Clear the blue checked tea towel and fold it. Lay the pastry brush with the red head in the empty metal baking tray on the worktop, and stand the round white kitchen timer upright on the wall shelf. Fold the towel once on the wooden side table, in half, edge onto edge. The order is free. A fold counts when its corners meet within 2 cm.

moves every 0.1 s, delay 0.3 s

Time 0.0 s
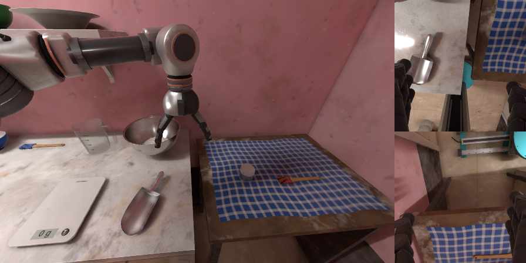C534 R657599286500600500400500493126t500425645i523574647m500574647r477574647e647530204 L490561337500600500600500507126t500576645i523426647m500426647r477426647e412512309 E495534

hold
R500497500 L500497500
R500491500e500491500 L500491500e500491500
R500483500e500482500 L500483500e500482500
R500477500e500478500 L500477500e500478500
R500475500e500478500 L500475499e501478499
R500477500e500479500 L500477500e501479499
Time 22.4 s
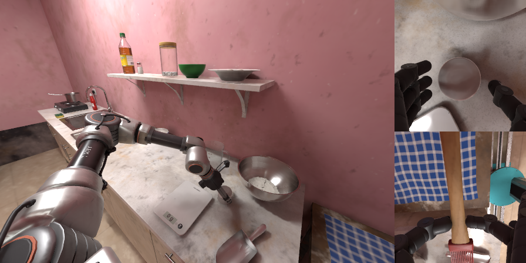C525 R609588265501600502438502421016t500481629i523587641m500514630r477578645e647551194 L530627364550585518533500406079t500549645i523453647m500453647r477452647e423549361 E537525

L501504500
hold
hold
hold
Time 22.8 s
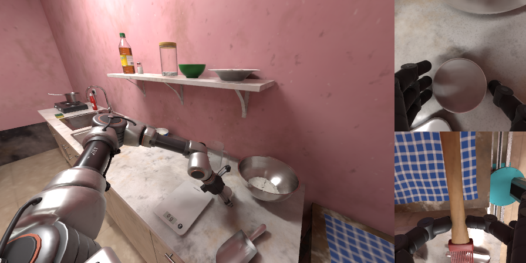C525 R609588265501600502438502421016t500481629i523587641m500514630r477578645e647551194 L531632365550584518533500406079t500549645i523453647m500453647r477452647e426550361 E537525

hold
hold
L499499501
hold
L500500500
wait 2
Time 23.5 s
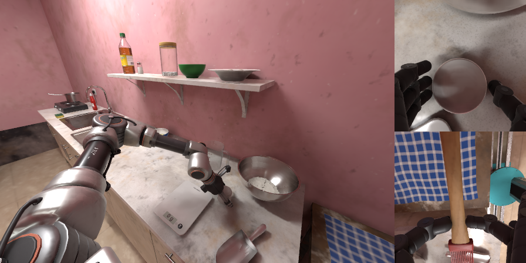C525 R609588265501600502438502421016t500481629i523587641m500514630r477578645e647551194 L531631365550584518533500406079t500549645i523453647m500453647r477452647e425550361 E537525

L500500499500501501500t500497500i500502500m500502500r500502500
Lt500495500i500504500m500505500r500504500
Lr500504500
L501501500i500504500m500505500r500504500
Li500505500m500505500r500505500
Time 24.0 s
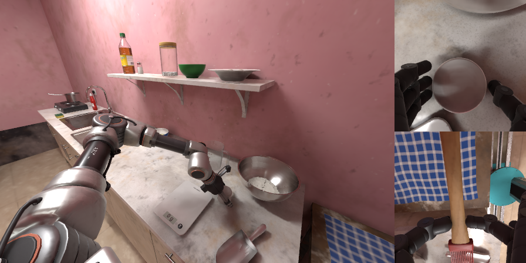C525 R609588265501600502438502421016t500481629i523587641m500514630r477578645e647551194 L531632365550585518533501405077t500548645i523453647m500453647r477452647e426550362 E537525

L500500500t500498500m500505500
Lt500496500i500505500m500505500r500505500
Li500505500m500500499r500505500
Lt500496500i500505500m500499500r500505500
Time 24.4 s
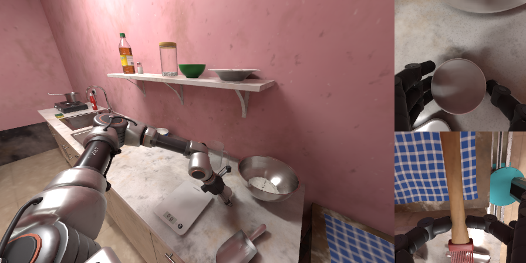C525 R609588265501600502438502421016t500481629i523587641m500514630r477578645e647551194 L531632365550585518532501405067t500545645i523459647m500459647r477458647e426550362 E537525

Lt500495500i500505500r500505500
Li500505500r500505500
Lt500495500i500505500r500505500
Lt500495500i500506500r500505500
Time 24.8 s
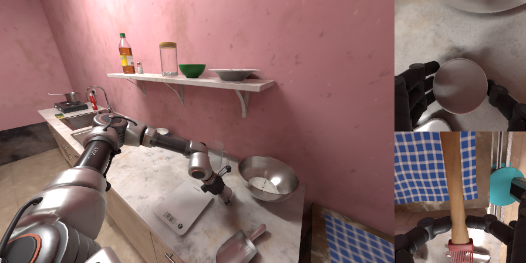C525 R609588265501600502438502421016t500481629i523587641m500514630r477578645e647551194 L531632365550585518532501405062t500540645i523465647m500460647r477464647e426550362 E537525

Lt500500499i500502500r500501500
Lt500493499i500503499m500503500r500504499
Lt500486497i500507498m500507499r500507498
Lt500479496i500510498m500510499r500510498
hold
Lt500480495i500511498m500510499r500512498
hold
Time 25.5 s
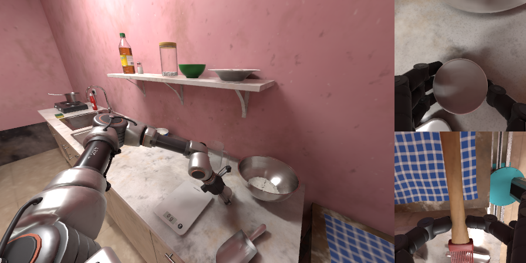C525 R609588265501600502438502421016t500481629i523587641m500514630r477578645e647551194 L531632365550585518532501405056t500536645i523469647m500462647r477467647e426550362 E537525

L500497500
L500492500
L500486500
L500480499499500500500
L499474499
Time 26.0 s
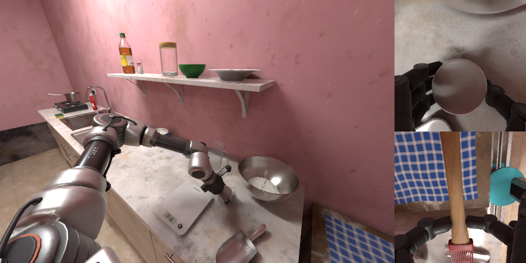C525 R609588265501600502438502421016t500481629i523587641m500514630r477578645e647551194 L531630365550585518532501405056t500536645i523469647m500462647r477468647e425550361 E537525

L497468498e491487495
L495465496500499500500e490485494
L491464493500496500500e488486493
L488466491500492500500
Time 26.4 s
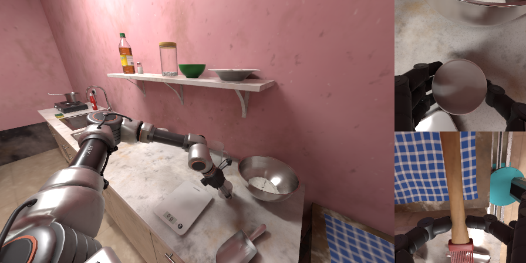C525 R609588265501600502438502421016t500481629i523587641m500514630r477578645e647551194 L531619364550585517533500405056t500536645i523469647m500462647r477468647e422546360 E537525

L486471489500487500500
L484475487500484500500
L482476486500484500500
L480477484500484500500
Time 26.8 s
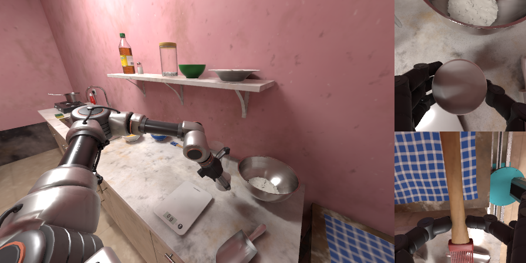C525 R609588265501600502438502421016t500481629i523587641m500514630r477578645e647551194 L526605360548585523544500410056t500536645i523469647m500462647r477468647e417540357 E537525

L479478483500484501500
L480479484500484501500e496485494
L483481487500486500500e497486494
L486485489500488500500
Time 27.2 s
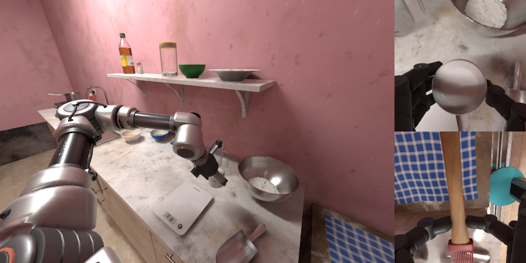C525 R609588265501600502438502421016t500481629i523587641m500514630r477578645e647551194 L517595354541585534564500423056t500536645i523469647m500462647r477468647e413536354 E537525

L489488491499491500500
L492492494499494501500
L496496497500497501500
hold
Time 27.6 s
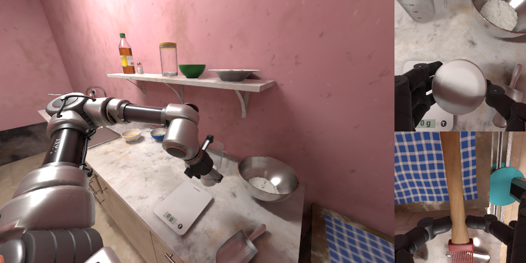C525 R609588265501600502438502421016t500481629i523587641m500514630r477578645e647551194 L510588349534585541577499436056t500536645i523469647m500462647r477468647e411531352 E537525

hold
hold
L500500500 B500501500
B500505500
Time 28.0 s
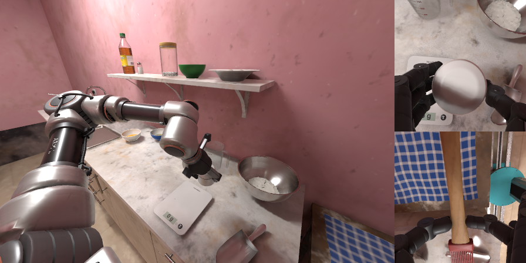C525 R609588265501600502438502421016t500481629i523587641m500514630r477578645e647551194 L509587348532585542579500438056t500536645i523469647m500462647r477468647e412530352 E537525

B500511500
B500518500
B500524500
B500529500
B500534500
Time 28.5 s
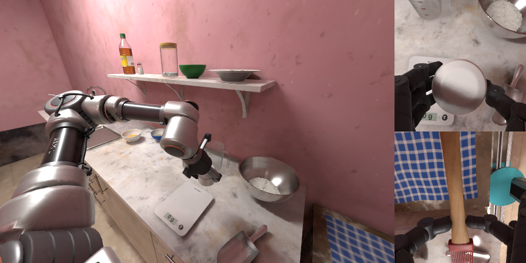C525 R608588265501600502438502421016t500481629i523587641m500514630r477578645e646551194 L509587349532585542579500438056t500536645i523469647m500462647r477468647e411530352 E537525

B500540500
B500545500
B500549500
B500554500
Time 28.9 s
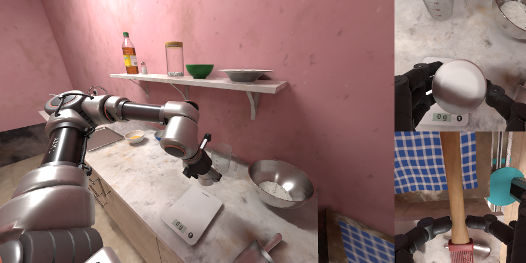C525 R609588265501600502438502421016t500481629i523587641m500514630r477578645e644551195 L509587348532585542579500438056t500536645i523469647m500462647r477468647e409530353 E537525

B500558500
B500561499
B500563499
B500566500
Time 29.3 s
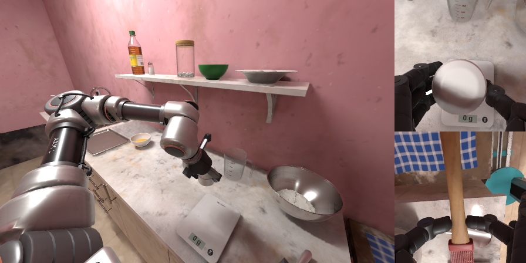C525 R609588265501600502438502421016t500481629i523587641m500514630r477578645e646551194 L509587348532585542579500438056t500536645i523469647m500462647r477468647e412530352 E537525

B500568500
B500570500
B500571500
B500572500
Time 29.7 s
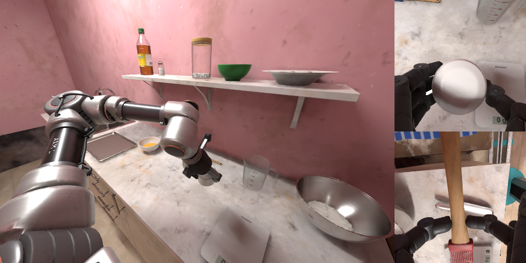C525 R609588265501600502438502421016t500481629i523587641m500514630r477578645e646551194 L509587348532585541579500438056t500536645i523469647m500462647r477468647e411530352 E537525

B500572499
B500571499
B500569500
B500568500
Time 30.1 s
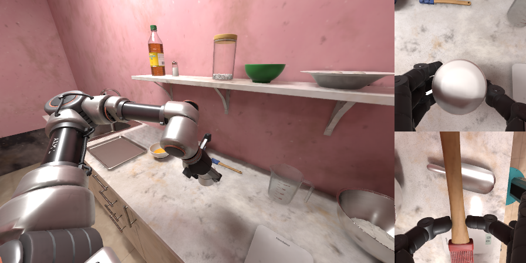C525 R609588265501600502438502421016t500481629i523587641m500514630r477578645e644551196 L509587348532585541579500438056t500536645i523469647m500462647r477468647e409530354 E537525

B500566500
B500564500
B500561500
B500557499
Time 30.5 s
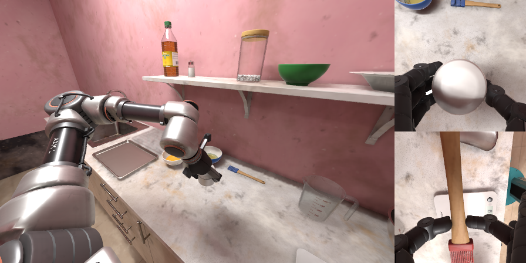C525 R609588265501600502438502421016t500481629i523587641m500514630r477578645e644551196 L509587348532585541579500438056t500536645i523469647m500462647r477468647e409530354 E537525

B500553499
B500549500
B500544500
B500539500
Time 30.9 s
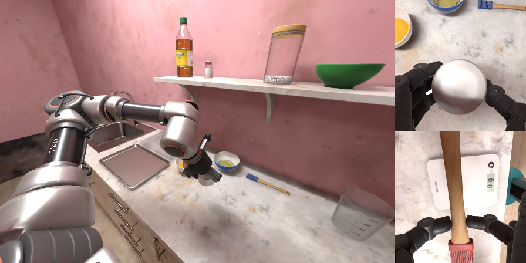C525 R609588265501600501438502421016t500481629i523587641m500514630r477578645e645551195 L509587348533585541579500438056t500536645i523469647m500462647r477468647e410530353 E537525

B500534500
B500528500
B500522500
B500517500
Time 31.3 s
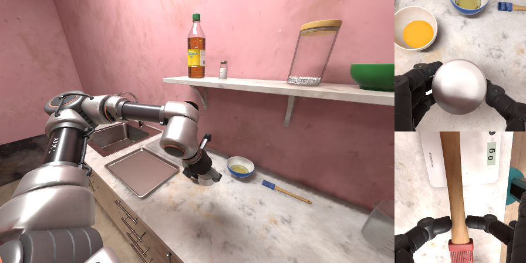C525 R609588265501600501438502421016t500481629i523587641m500514630r477578645e646551194 L509587348533585541579500438056t500536645i523469647m500462647r477468647e411530352 E537525

B500511500
B500505500
hold
hold
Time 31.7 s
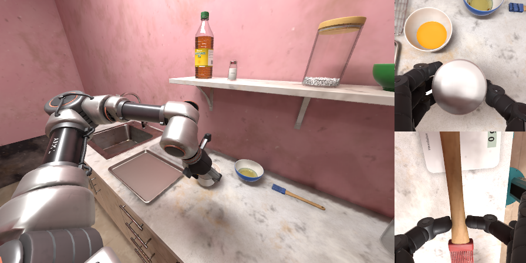C525 R609588265501600501438502421016t500481629i523587641m500514630r477578645e647551193 L509587348533585541579500438056t500536645i523469647m500462647r477468647e412530351 E537525

hold
hold
hold
L503487501
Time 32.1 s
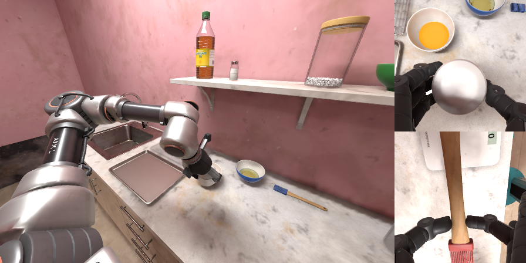C525 R609588265501600502438502421016t500481629i523587641m500514630r477578645e647551194 L509587348532585541579500438056t500536645i523469647m500462647r477468647e412530352 E537525

L507474501
L511462502
L514453503e511479496
L515450504e513475494
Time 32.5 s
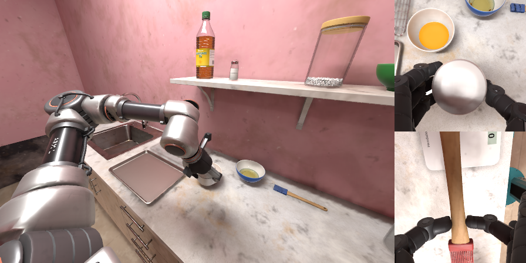C525 R609588265501600502438502421016t500481629i523587641m500514630r477578645e647551193 L510583349533585541579500438056t500536645i523469647m500462647r477468647e413528351 E537525

L514450504e514476494
L514450503e515478494
L514450503e516479494
L515449504e517478493
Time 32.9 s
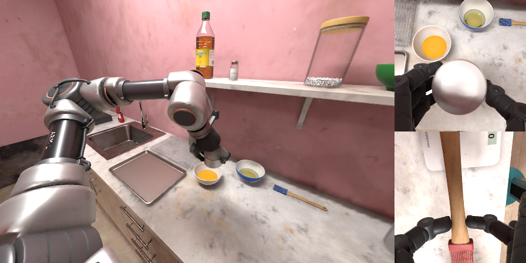C525 R609588265501600502438502421016t500481629i523587641m500514630r477578645e647551194 L516563350532585541579500438056t500536645i523469647m500462647r477468647e418518349 E537525

L515450504e518477492
L515450504e519478491
L514450504e520479490
L514450503e521479489
